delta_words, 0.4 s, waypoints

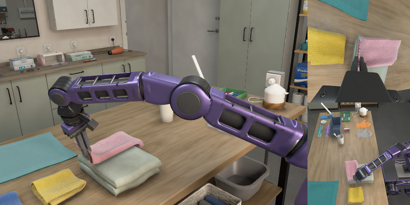R -240 444 805, 7 94 32, 65 -29 71, 5. Camera 554, -1 33 94, 100 4 0

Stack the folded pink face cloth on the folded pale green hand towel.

R right 18 near 50 tipnear 2 ccw 17 tipright 8 close 5
